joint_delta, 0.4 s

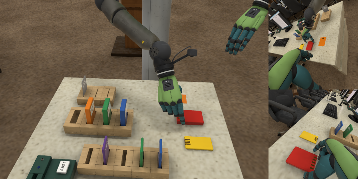R joints 51 -7 -77 45 26 -37 67, 613 178 28, -4 35 -94, 99 13 0, 45, tips 15 6 125, 15 88 126, 6 44 73, -10 40 65, -21 39 59. L joints -20 49 20 124 70 -76 -26, 366 358 185, -5 3 -100, -76 65 6, 96, tips 15 12 123, 21 -106 124, 4 -106 125, -13 -107 122, -28 -104 102. Camera 1225 152 581, -78 -18 -60, -21 98 -1

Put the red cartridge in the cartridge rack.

R507487460460519536517507t500496500i500505500m500500501r500500501l500500501
